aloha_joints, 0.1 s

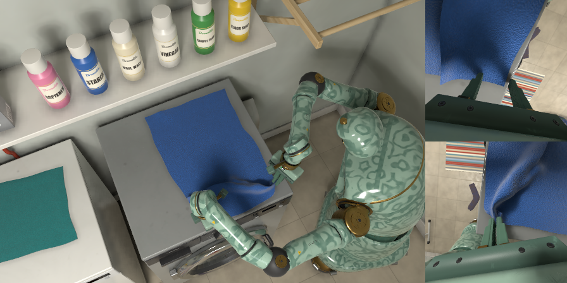R joints 144 -10 -80 86 -106 100 3, 462 177 902, 15 24 -96, 91 -41 4, 4. L joints 135 52 -88 73 147 -136 122, 656 395 872, 2 -2 -100, -76 65 -3, 56. Torso joints 47. Camera 458 750 2305, 18 -41 -90, -93 -36 -2
[2.360, 0.914, -1.542, 1.267, 2.572, -2.368, 2.130, 0.51, 2.510, -0.172, -1.402, 1.503, -1.854, 1.754, 0.048, 0.04, 0.047]

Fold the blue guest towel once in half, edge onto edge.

[2.332, 0.924, -1.533, 1.281, 2.547, -2.341, 2.112, 0.51, 2.510, -0.174, -1.403, 1.501, -1.854, 1.754, 0.046, 0.00, 0.047]
